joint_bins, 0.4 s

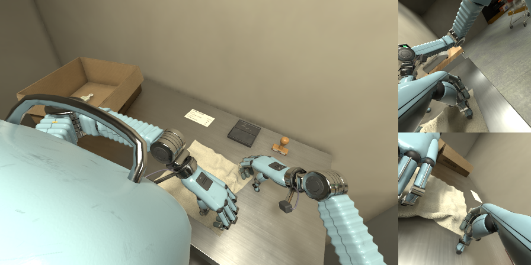R joints 51 57 -30 102 86 -64 -19, 558 -101 918, -3 -4 -100, 50 87 -4, 40, tips 16 61 127, 25 117 127, 7 117 127, -12 117 123, -28 120 106. L joints 73 61 -63 129 90 -47 -8, 374 -39 923, 0 5 -100, -4 100 5, 30, tips 16 -66 127, 25 -112 127, 7 -112 127, -11 -113 122, -28 -116 106. Torso joints 330. Camera 135 -91 1462, 66 33 -68, 51 -85 9

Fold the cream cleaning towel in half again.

137 120 126 105 132 125 113 95 128 128 128 128 128 128 127 128 129 128 128 128 128 128 128 127 128 127 128 126 129 128 71 128 128 128 128 128 128 128 128 128 128 128 128 128 128 128 128
